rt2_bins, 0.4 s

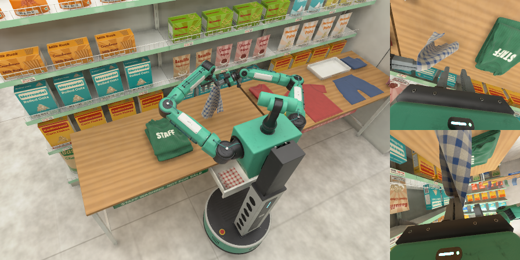R 639 -25 1173, 23 86 -45, -97 26 0, 2. L 596 87 1211, 16 -9 -98, -8 99 -11, 29. Base. Camera -528 764 2359, 56 -30 -77, -43 -90 4

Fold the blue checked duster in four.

0 126 116 139 108 133 135 254 127 141 127 111 114 81 188 128 128 128
